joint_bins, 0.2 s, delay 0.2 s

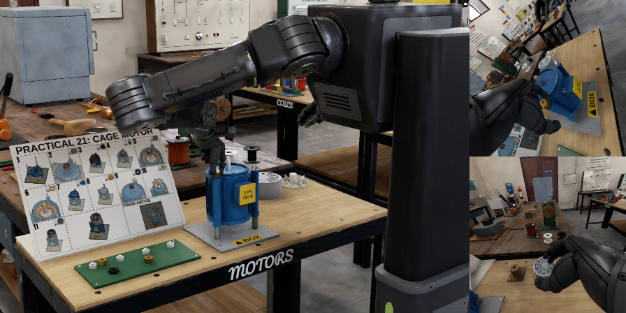R joints 42 70 -65 114 31 -28 102, 524 -225 1023, 23 67 -71, 95 -32 0, 35, tips 13 15 104, 20 63 105, 5 63 105, -8 34 55, -18 33 50. L joints 53 62 -80 120 54 -43 15, 429 148 959, 0 0 -100, -65 76 0, 24, tips 12 -16 105, 17 -69 106, 5 -36 62, -9 -34 55, -18 -33 50. Torso joints 842. Base. Camera -796 942 1412, 79 -55 -27, -57 -82 -1

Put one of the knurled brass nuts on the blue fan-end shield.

128 127 128 128 128 127 128 110 128 128 128 128 128 128 128 128 128 128 128 128 128 128 128 130 125 128 123 132 128 125 26 128 128 128 127 130 127 128 128 128 128 128 128 128 128 128 128 128 128 128
